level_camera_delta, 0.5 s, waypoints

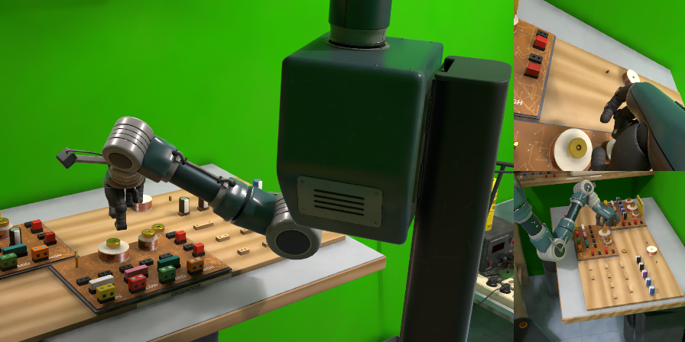R -237 624 1309, 0 100 0, -25 0 97, 18, tips 12 24 107, 18 69 108, 6 43 66, -9 41 58, -21 40 53. Base. Camera 705, 2 36 93, 100 -4 0

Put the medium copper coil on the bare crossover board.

R504497624500435500504t505498499i499503500m500500508r499499507l500499505 B499500500
